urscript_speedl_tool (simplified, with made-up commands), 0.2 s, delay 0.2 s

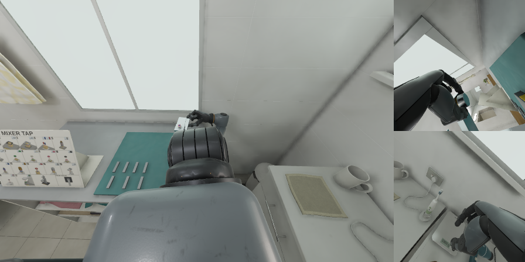R 519 391 -172, 0 100 0, 100 0 0, 15, tips 17 25 123, 25 68 125, 6 44 75, -13 40 66. L -59 531 584, -80 -1 -61, 59 19 -78, 16, tips 16 -24 123, 25 -67 125, 6 -45 64, -13 -42 57. Base. Head 85 46. Camera 682, 0 72 69, 100 0 0

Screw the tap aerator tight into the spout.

right: speedl(in_tool([0.000, 0.000, 0.000, 0.00, 0.00, 0.00]), a=5)
right: rq_move(216)
right: set_thumb([0.000, 0.000, 0.000])
right: set_index([0.000, 0.000, 0.000])
right: set_middle([0.000, 0.000, 0.000])
right: set_ring([0.000, 0.000, 0.000])
left: speedl(in_tool([-0.002, -0.001, 0.002, 1.03, 0.21, 0.00]), a=5)
left: rq_move(193)
left: set_thumb([0.000, 0.018, 0.000])
left: set_index([0.000, -0.019, 0.000])
left: set_middle([0.000, 0.003, 0.014])
left: set_ring([0.000, 0.005, 0.017])
set_base([0.000, 0.000, 0.00])
set_head([0.00, 0.00])
